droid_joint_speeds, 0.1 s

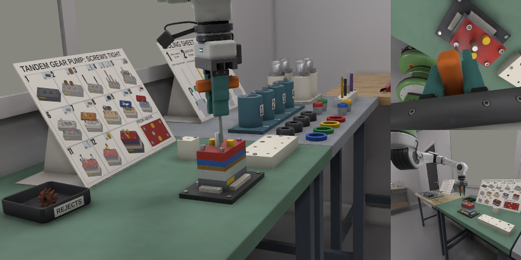R joints -25 104 109 116 -95 -67 70, 657 -185 1009, 0 0 -100, 38 -93 0, 21. Torso joints 477. Base. Camera 612 724 1169, 10 -97 -21, -99 -8 -6

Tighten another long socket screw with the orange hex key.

[0.03, 0.02, 0.09, 0.04, 0.03, 0.11, -2.27, 1.00, 0.034, 0.000, 0.000, 0.00]
